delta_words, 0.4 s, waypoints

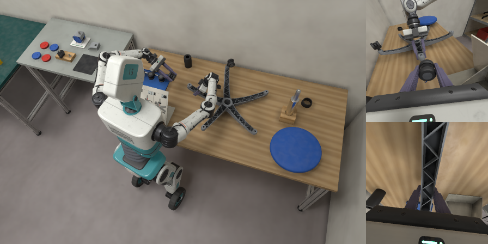R -57 1712 1232, -46 86 21, -42 0 -91, 38. L -220 1597 1288, 70 57 -43, -51 -2 -86, 49. Base. Camera 1806, -8 87 50, 100 9 0

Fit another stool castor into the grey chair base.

R right 2 near 1 cw 1 close 10 L right 25 up 5 near 10 tipnear 14 ccw 9 tipleft 4 close 10 B501500500
